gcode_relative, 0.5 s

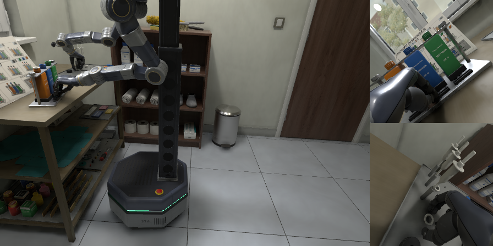R 562 -490 783, 0 0 -100, -26 -97 0, 39, tips 15 20 124, 24 74 125, 7 74 125, -10 40 66, -21 39 60. L 439 51 790, 58 -2 -82, -82 2 -58, 0, tips 12 -48 121, 21 -48 125, 4 -53 127, -12 -47 121, -28 -49 110. Base. Camera -144 1173 1199, -5 -89 -45, -100 3 5

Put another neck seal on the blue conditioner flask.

T1 G91 G1 X0.0 Y0.0 Z0.0 A0.0 B0.0 C0.0 S27.9
T1 M100 (thumb) 0.0 5.2 0.0
T1 M100 (index) 0.0 -7.3 0.0
T1 M100 (middle) 0.0 -7.0 0.1
